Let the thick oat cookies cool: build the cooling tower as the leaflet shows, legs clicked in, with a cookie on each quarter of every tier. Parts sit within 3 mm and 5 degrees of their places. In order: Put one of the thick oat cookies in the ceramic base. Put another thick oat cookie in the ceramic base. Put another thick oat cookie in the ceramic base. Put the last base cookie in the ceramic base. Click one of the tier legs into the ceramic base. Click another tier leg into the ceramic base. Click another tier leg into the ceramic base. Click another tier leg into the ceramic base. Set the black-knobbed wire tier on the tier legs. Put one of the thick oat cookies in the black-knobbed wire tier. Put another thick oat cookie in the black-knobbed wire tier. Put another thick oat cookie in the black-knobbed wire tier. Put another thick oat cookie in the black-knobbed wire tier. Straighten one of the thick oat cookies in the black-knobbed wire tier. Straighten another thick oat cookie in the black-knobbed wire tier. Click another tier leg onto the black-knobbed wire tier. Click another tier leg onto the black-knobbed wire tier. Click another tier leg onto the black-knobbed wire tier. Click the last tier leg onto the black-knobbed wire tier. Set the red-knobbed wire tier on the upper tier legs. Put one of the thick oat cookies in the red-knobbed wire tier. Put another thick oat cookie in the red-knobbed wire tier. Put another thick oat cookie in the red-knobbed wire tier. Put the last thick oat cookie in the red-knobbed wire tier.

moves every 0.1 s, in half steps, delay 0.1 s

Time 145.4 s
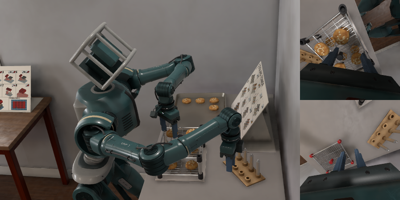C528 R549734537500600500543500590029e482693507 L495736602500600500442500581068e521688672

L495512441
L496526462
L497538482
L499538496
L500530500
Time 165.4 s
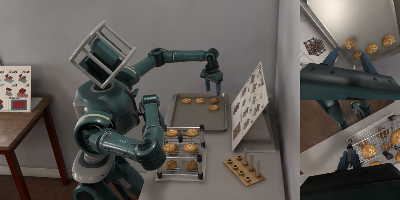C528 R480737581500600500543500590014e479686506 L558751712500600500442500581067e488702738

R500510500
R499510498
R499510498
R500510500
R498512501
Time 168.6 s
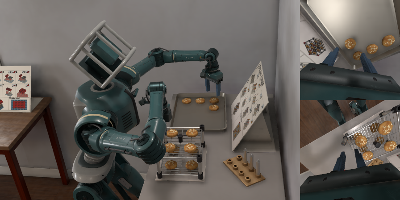C528 R493722581500600500543500590029e481682509 L558751712500600500442500581067e488702738

R595506508
R593506509
R595508508e525504531
R597508508
R597508508
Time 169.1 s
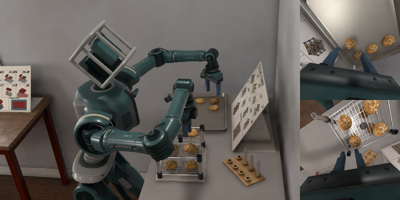C528 R519724583499600500543500590029e488684517 L558751712500600500442500581067e488702738

R595512508
R593518509
R593524509
R589532508
R582540505
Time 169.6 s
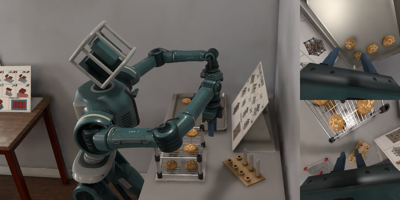C528 R544729586499600500543500590029e496687530 L558751712500600500442500581067e488702738

R581546508
R581548510
R584548511
R581548510
R570554507
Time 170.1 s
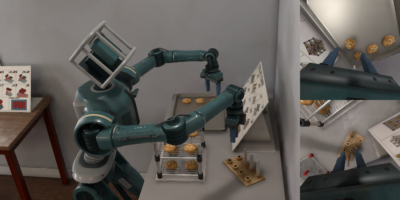C528 R566741588499600501543500590029e503693550 L558751712500600500442500581067e488702738

R555562504
R533566500
R514566498
R506560498
R502552501
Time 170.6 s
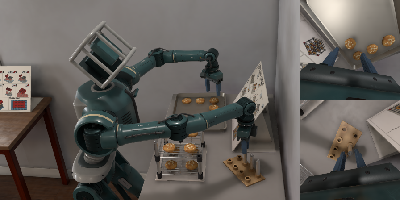C528 R574758588500600501543500590029e504702563 L558751712500600500442500581067e488702738

R502542501
R502534499
R500524500
R501514502
R500506500
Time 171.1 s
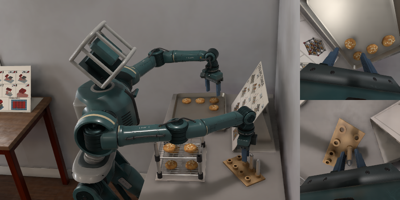C528 R574766588500600500543500590029e504706564 L558751712500600500442500581067e488702738

R500502500
hold
R500500500500500500471
hold
hold
hold
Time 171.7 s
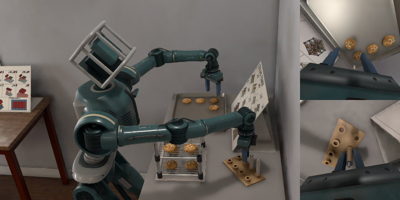C528 R574767588500600500543500590015e504706564 L558751712500600499442500581067e488702738

hold
hold
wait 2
R500492500
R500484500
R500470500
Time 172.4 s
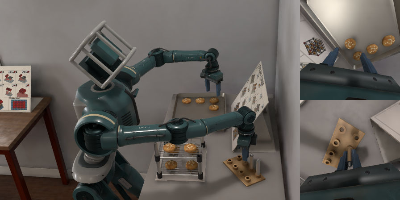C528 R575765588500600500543500590014e504705564 L558751712500600499442500581067e488702738

R501456502
R495438503
R485426506
R467426517
R452432529
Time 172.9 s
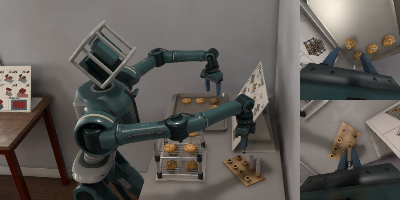C528 R571748590500600500543500590014e504697557 L558751712500600499442501581067e488702738

R441436534
R437438535
R435440536
R433438538
R428448540
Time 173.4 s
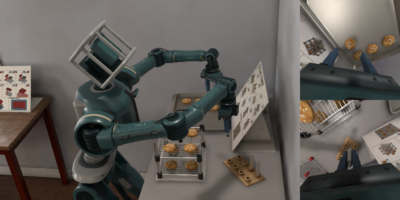C528 R554731600501600500543500590014e502688547 L558751712500600499442501581067e488702738

R424462543
R422478543
R421488545e497486497
R419494546
R417498546
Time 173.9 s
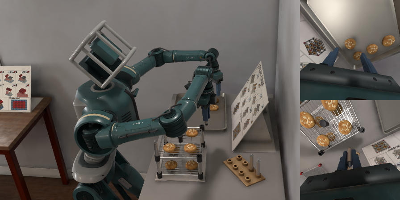C528 R532725612501600500543500590014e500683545 L558751712500600499442500581067e488702738

R415500547
R416498549
R416500549
R417502545
R418502544
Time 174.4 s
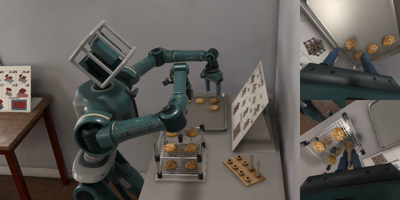C528 R509725625500600500543500590014e501681551 L558751712500600500442500581067e488702738

R424500543
R431500537
R440504530e496488532
R456518522
R471528516
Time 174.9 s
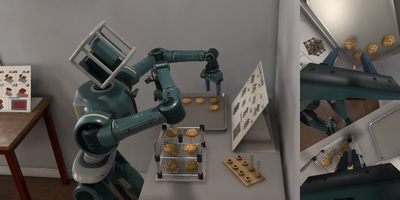C528 R492727634500600500543500590014e501679560 L558751712500600499442501581067e488702738

R486532510
R497528503
R500520500
R500512500
R500506500
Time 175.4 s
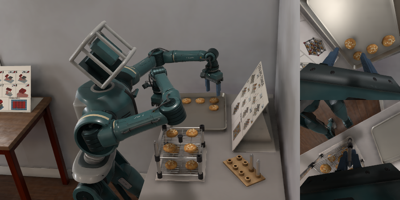C528 R490733635500600500543500590014e501682561 L558751712500600499442501581067e488702738

hold
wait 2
R500504500
R502508499
R502510499
R500510500
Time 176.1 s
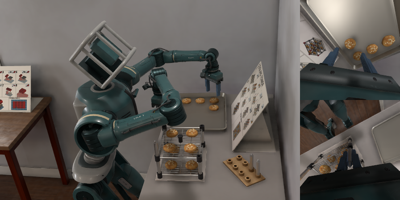C528 R490734635500600500543500590014e502683561 L558751712500600499442500581067e488702738

R498508501
R498508501
R500510500
R500510500
R500510500
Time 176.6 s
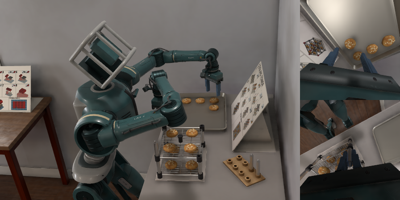C528 R490737635500600500543500590014e502684561 L558751712500600499442500581067e488702738

R500510500
R500510500
R500512500
R500510500
R500508500
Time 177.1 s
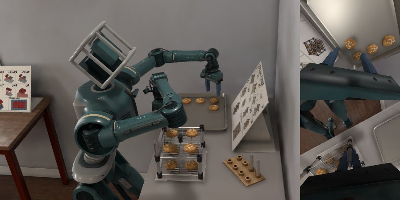C528 R490740635500600500543500590014e502685561 L558751712500600499442500581067e488702738

R500510500
R500512500
R500516500
R500520500
hold
R500500500
hold
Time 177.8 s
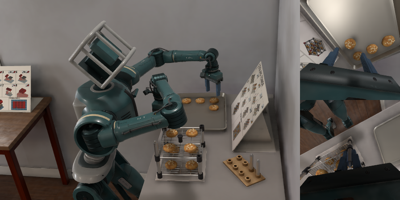C528 R490741635500600500543500590014e502686561 L558751712500600500442501581067e488702738

hold
hold
hold
hold
R500500500500500500514
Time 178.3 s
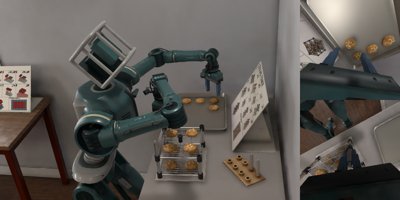C528 R490741635500600500543500590014e502686561 L558751712500600499442501581067e488702738

hold
hold
hold
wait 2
R500494500
R499486498
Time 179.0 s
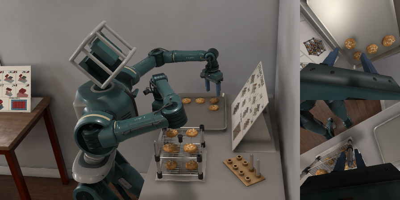C528 R490740635500600500543500590028e502685561 L558751712500600500442500581067e488702738

R499472498
R499458498
R502440499
R508432498
R533444483
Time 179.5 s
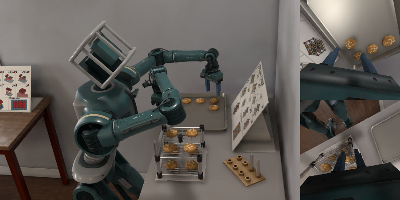C528 R491727635500600500543500590028e501679561 L558751712500600499442501581067e488702738

R559468464
R575490454
R578502451
R579508446498500499500
R581510446497500497500
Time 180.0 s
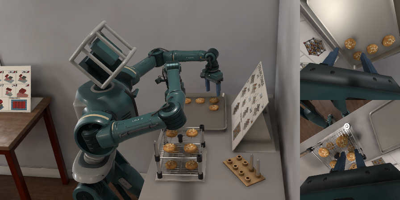C528 R510723623500600500543500590028e500681549 L558751712500600499442501581067e488702738

R581506446498500494500
R583504447498500492500
R583502447496500491500
R581504448496500491500
R579510448496500491500
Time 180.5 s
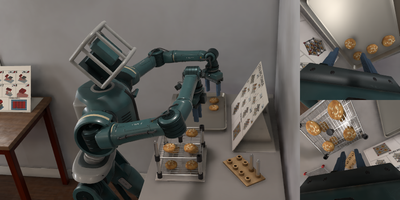C528 R532725608506600497543500590028e499683542 L558751712500600499442501581067e488702738

R577518447496500491500
R578524451496500493500
R579528453496500493500
R577534455498500492500
R575540456498500492500
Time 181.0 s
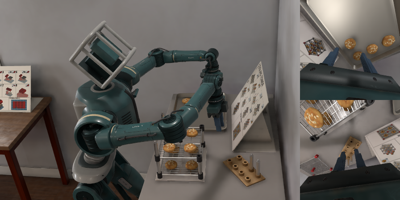C528 R554732594513599494543500590028e500687540 L558751712500600499442501581067e488702738

R573540456
R573540454
R570540453499500498500
R567540456
R558548462
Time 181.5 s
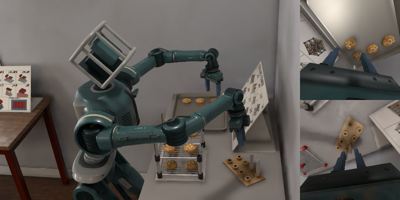C528 R573743581515599493543500590028e502694545 L558751712500600500442500581067e488702738

R546558471
R526562487
R508562500
R501558504
R501550504
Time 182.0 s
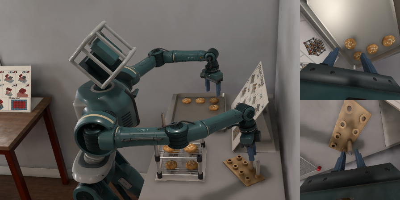C528 R580759577515599493543500590028e503702550 L558751712500600500442501581067e488702738

R501540502
R501530502
R500520500
R501514502
hold
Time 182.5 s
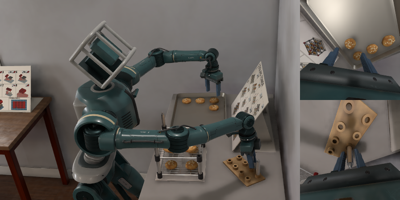C528 R580767577515599493543500590028e503706551 L558751712500600500442501581067e488702738

hold
hold
R499500498500500500472
hold
R500500500
hold
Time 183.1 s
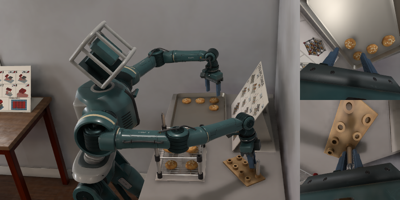C528 R580767577515599493543500590015e503706551 L558751712500600500442500581067e488702738

hold
hold
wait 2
R500492500
R501484502
R500468500
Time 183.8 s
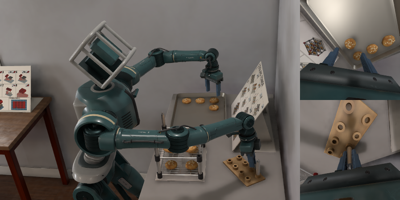C528 R580766577515599493543500590014e503706551 L558751712500600500442500581067e488702738

R500454500
R495440503
R487432514
R473432532
R459440548
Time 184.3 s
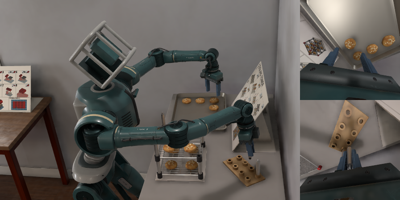C528 R577750581516599493543499590014e503697548 L558751712500600499442500581067e488702738

R449446557
R443448560
R443450558
R443452558
R444452562
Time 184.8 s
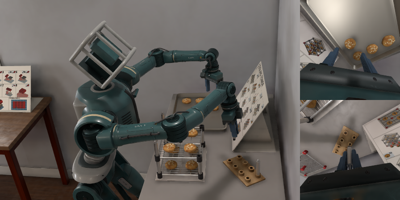C528 R562735597516599493543500590014e502689547 L558751712500600499442500581067e488702738

R444454564
R443462567
R443470567
R442482565
R442494563
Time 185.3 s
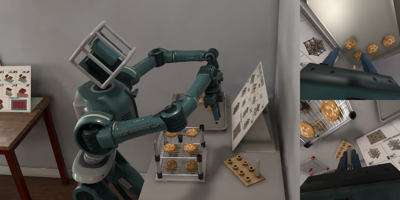C528 R546726615515599493543500590014e501683554 L558751712500600500442500581067e488702738

R445500558
R451504550
R464514536
R476526527
R489532513
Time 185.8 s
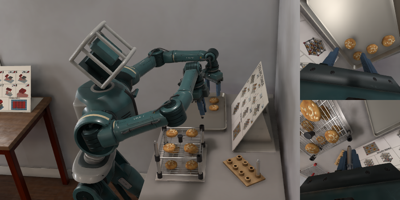C528 R535729627515599493543500590014e502683561 L558751712500600500442500581067e488702738

R497528505
R500520500
R502512499
hold
hold
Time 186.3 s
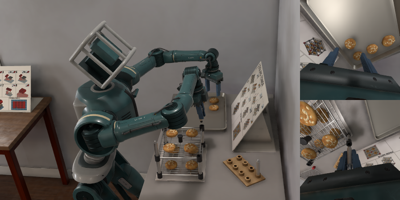C528 R534734628515599493543500590014e502686561 L558751712500600499442501581067e488702738

hold
R500502500
R500504500
R500508500
R499510498
R499510498
R500510500
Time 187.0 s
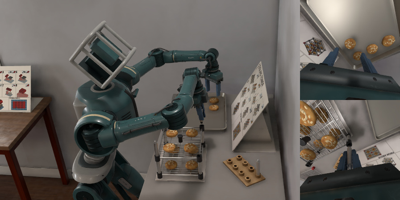C528 R534736627515599493543500590014e502687560 L558751712500600499442501581067e488702738

R500510500
R500510500
R500510500
R498510501
R498510499
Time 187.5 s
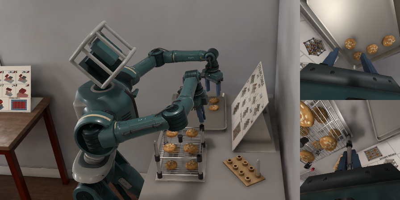C528 R534738627515599493543500590014e503688560 L558751712500600500442500581067e488702738

R499510498
R500512500
R500512500
R500510500
R500510500
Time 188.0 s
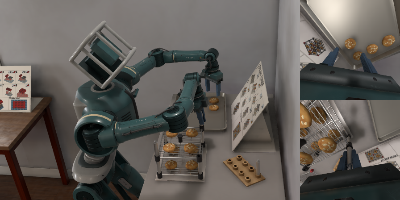C528 R534741627515599493543500590014e503690560 L558751712500600499442500581067e488702738

R498512501
R498516501
R498518499
hold
hold
R502500499
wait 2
